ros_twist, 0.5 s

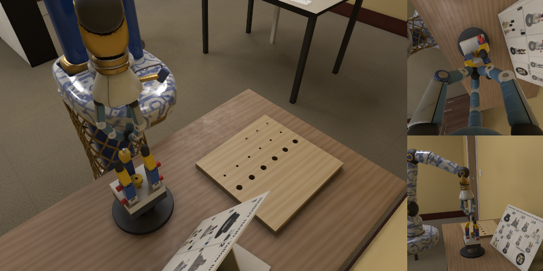R 423 -149 260, 6 -6 -100, 67 -74 9, 12, tips 0 -13 146, 12 7 145, -12 7 146. Base. Camera 873 -322 704, -54 45 -71, 66 75 -2

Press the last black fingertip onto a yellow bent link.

twist: {linear: {x: -0.010, y: -0.018, z: -0.030}, angular: {x: -0.01, y: 0.01, z: 0.00}}
gripper: {position: 0.000}
thumb: {thumb_x: 0.000, thumb_y: 0.000, thumb_z: 0.000}
index: {index_x: 0.000, index_y: 0.000, index_z: 0.000}
middle: {middle_x: 0.000, middle_y: 0.000, middle_z: 0.000}
cmd_vel: {linear: {x: 0.000, y: 0.000}, angular: {z: 0.000}}
